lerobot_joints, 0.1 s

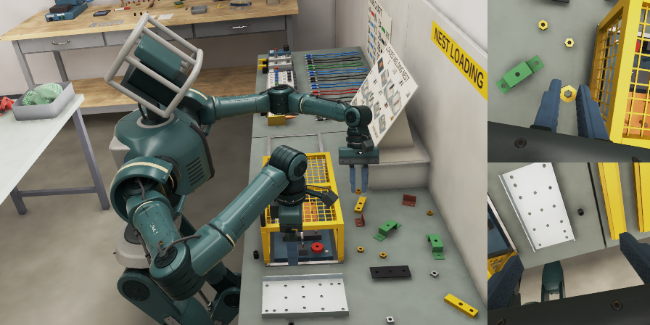R joints 100 64 -77 110 -78 109 -131, 400 -301 264, 0 0 -100, 0 -100 0, 110. L joints 87 21 -82 65 102 -80 -48, 575 44 161, -1 -40 -92, -100 1 1, 19. Torso joints 383. Base. Camera 457 -1114 986, -15 84 -52, 99 11 -11
{"right_j1.pos": 100.2, "right_j2.pos": 64.2, "right_j3.pos": -76.9, "right_j4.pos": 110.2, "right_j5.pos": -77.6, "right_j6.pos": 109.2, "right_j7.pos": -131.4, "right_grip.pos": 100, "left_j1.pos": 87.0, "left_j2.pos": 20.5, "left_j3.pos": -81.6, "left_j4.pos": 64.5, "left_j5.pos": 102.0, "left_j6.pos": -79.7, "left_j7.pos": -47.8, "left_grip.pos": 17, "t1.pos": 383.4, "forward.pos": 0.0, "left.pos": 0.0, "turn_left.pos": 0.0}

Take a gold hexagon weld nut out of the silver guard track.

{"right_j1.pos": 100.2, "right_j2.pos": 64.2, "right_j3.pos": -76.8, "right_j4.pos": 110.2, "right_j5.pos": -77.5, "right_j6.pos": 109.2, "right_j7.pos": -131.4, "right_grip.pos": 100, "left_j1.pos": 84.0, "left_j2.pos": 16.9, "left_j3.pos": -83.7, "left_j4.pos": 60.1, "left_j5.pos": 100.8, "left_j6.pos": -75.5, "left_j7.pos": -49.7, "left_grip.pos": 12, "t1.pos": 382.8, "forward.pos": -0.2, "left.pos": 0.0, "turn_left.pos": 0.0}
